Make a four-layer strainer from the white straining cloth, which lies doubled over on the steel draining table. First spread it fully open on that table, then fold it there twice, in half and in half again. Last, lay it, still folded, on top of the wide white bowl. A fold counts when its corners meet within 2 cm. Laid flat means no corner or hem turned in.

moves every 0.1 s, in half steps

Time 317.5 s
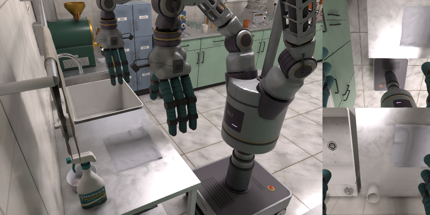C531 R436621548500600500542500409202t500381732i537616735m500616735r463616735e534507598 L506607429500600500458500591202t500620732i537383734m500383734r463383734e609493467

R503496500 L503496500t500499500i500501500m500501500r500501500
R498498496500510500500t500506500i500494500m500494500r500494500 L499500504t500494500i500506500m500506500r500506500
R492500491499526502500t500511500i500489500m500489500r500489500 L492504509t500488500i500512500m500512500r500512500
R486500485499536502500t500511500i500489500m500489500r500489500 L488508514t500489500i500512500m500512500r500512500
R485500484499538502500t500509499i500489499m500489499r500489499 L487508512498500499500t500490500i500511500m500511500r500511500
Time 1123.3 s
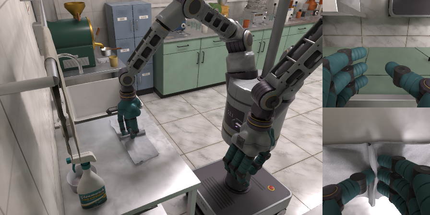C531 R458701514499600501455499589003t500482732i537514735m500513735r463513735e533533537 L586676416500600500591500542039t500535732i537467735m500467735r463468734e655501431

Rt500505500i500495500m500494500r500494500
Rt500502500i500495500m500493499r500494500
Rt500501500i500494500m500497499r500494500
Rt500501499i500494499
Rt500506498i500499499m500494498r500498499
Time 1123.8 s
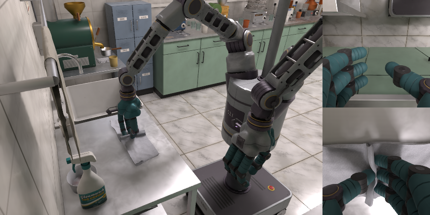C531 R458700514499600501455499589001t500483733i537506735m500512736r463505735e533533537 L586676417500600500591500542039t500535732i537467735m500467735r463468734e655501431

Rt500510496i500498498m500492497r500497498
Rt500513495i500498498m500490496r500496497
hold
R503502503
R503502500
R504502498
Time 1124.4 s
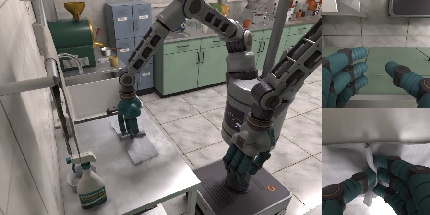C531 R458700514499600501455498589000t500485732i537505733m500513736r463502732e533533536 L586676417500600500591500542039t500535732i537467735m500467735r463468734e655501431

R504502498
R505502497
R505502497
R505502497
R505502497
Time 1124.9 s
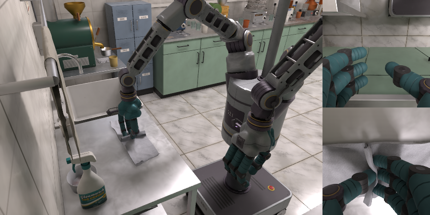C531 R459700512499600502455498589000t500485732i537505733m500514736r463502732e534533535 L586676417500600500591500542039t500535732i537467735m500467735r463468734e655501431

R505502497
R505502497
R504502498
hold
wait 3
R502498501
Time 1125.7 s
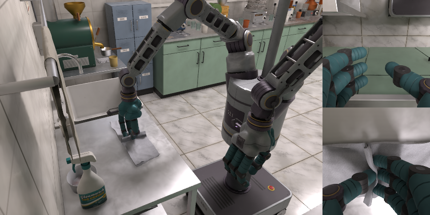C531 R459700511499600502455498589000t500485732i537505733m500514736r463502732e534533534 L586676417500600500591500542039t500535732i537467735m500467735r463468734e655501431

R502492501
R502482501
R503472503
R502460504498500499500
R502454504497500497500
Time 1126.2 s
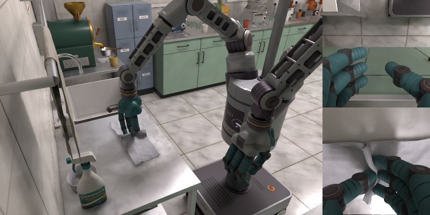C531 R460694511499600501455499589000t500485732i537505733m500514736r463502732e536530536 L586676416500600500591500542039t500535732i537467735m500467735r463468734e655501431

R500444503494500498500
R499434502493500496500
R499422504491500495500
R500420506492502493500
R500446506494502495500
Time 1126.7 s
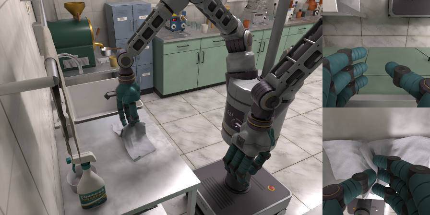C531 R459677511502600494456506589000t500485732i537505733m500514736r463502732e539519545 L586676417500600500591500542039t500535732i537467735m500467735r463468734e655501431

hold
hold
hold
R500496503
hold
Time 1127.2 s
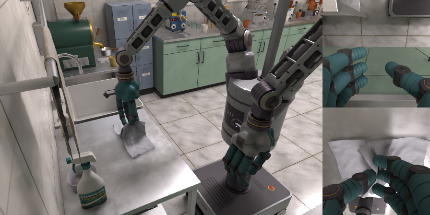C531 R459676511503600494456507589000t500485732i537505733m500514736r463502732e539518546 L586676416500600500591500542039t500535732i537467735m500467735r463468734e655501431

R500496503
R499498504
hold
hold
hold
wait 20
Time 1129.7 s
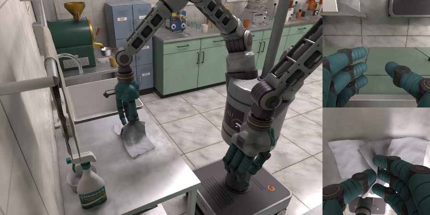C531 R459676511503600494456507589000t500485732i537505733m500514736r463502732e538519546 L586676416500600500591500542039t500535732i537467735m500467735r463468734e655501431

R500492506488500495500
R498486509479500490500
R494480516474502488500
R497476513471502485500 L502496504
R496472510471502485500
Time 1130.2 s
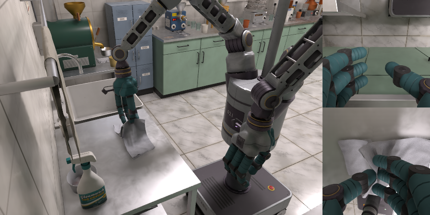C531 R459673512510597478457524587000t500485732i537505732m500514736r463502732e532518560 L586676417500600500591500543039t500535732i537467735m500467735r463468734e655501431

R498470509469502484500
R499470507469502484500
R499468510468502485500
R498460509466502484500
R498452509463502481500
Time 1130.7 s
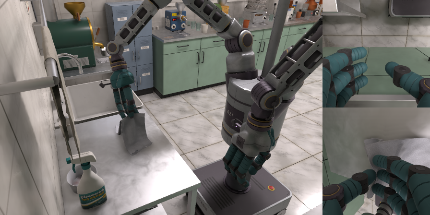C531 R458665513522586454463551578000t500485732i537505732m500514736r463502732e524521580 L586676417500600500591500542039t500535732i537467735m500467735r463468734e655501431

R498444509460502482500
R498440509460502482500
R499436507460500482500
R500438506462500483500
R500448506466500484500
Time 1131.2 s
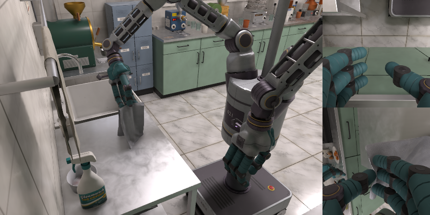C531 R458650513532564430473577558000t500485732i537505732m500514736r463502732e517527596 L586676417500600500591500542039t500535732i537467735m500467735r463468734e655501431

R502460504472500486500
R504478495482500490500
R509490487488500492500
R516494472491500495500
R524494457
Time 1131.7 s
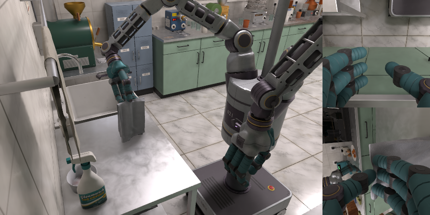C531 R459644511537550422479586546000t500485732i537505732m500514736r463502732e514532601 L586676417500600500591500542039t500535732i537467735m500467735r463468734e655501431

R531494440494500498500
R538494429494500498500
R544496416e502496462
R546494407496500499500e504494456
R551494401
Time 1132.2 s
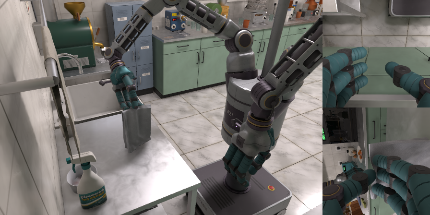C531 R469643490538546420480589541000t500485732i537505732m500514736r463502732e515531593 L586676417500600500591500542039t500535732i537467735m500467735r463468734e655501431

R551496401
R551494399497502500500
R552494400
R552494400497502500500
R551494399
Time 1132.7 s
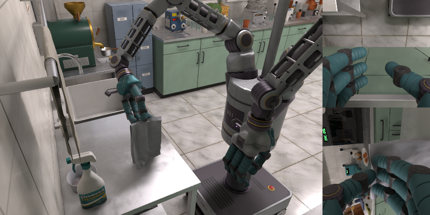C531 R482643463538544419481590540000t500485732i537505732m500514736r463502732e517530582 L586676417500600500591500542039t500535732i537467735m500467735r463468734e655501431

R551496399498500499500
R551496399
R550494400497502500500
R551494401
R547494409e512510444
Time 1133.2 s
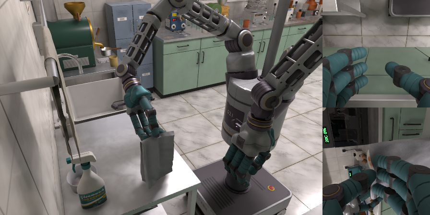C531 R495643435540542419482591539000t500485732i537505732m500514736r463502732e518532568 L586676416500600500591500542039t500535732i537467735m500467735r463468734e655501431

R544494416
R536494425
R531496437
R527512447
R524528452
